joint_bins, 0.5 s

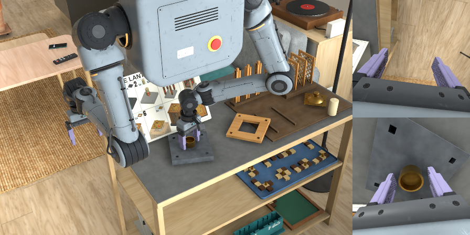R joints -17 25 -41 105 -24 -74 56, 191 -116 865, 1 0 -100, -23 97 0, 68. L joints -27 -2 6 126 4 -100 -10, 275 280 1009, 0 0 -100, 0 100 0, 94. Torso joints 661. Base. Camera -991 533 1966, 72 -36 -59, -48 -87 -5

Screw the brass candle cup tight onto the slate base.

128 128 128 128 128 128 128 153 128 128 128 128 128 128 128 255 128 128 128 128
